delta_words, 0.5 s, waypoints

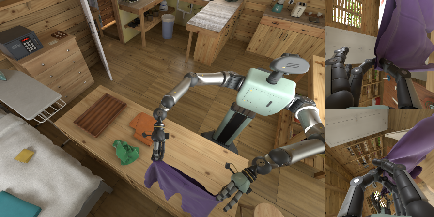R -13 786 268, -5 42 -91, 24 89 40, 0, tips 0 0 141, 23 -7 142, 0 14 151, -23 -8 141. L 276 785 94, -77 42 -47, 24 89 40, 0, tips 0 8 145, 23 -78 145, 0 -9 148, -23 -78 145. Base. Camera 1312, 2 80 60, 100 -2 0

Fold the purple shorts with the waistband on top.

R down 1t500513492i500500500m500475489r500499499 L down 1 near 1 tipaway 0t500477487i500499500m500538476r500500500 B500500500
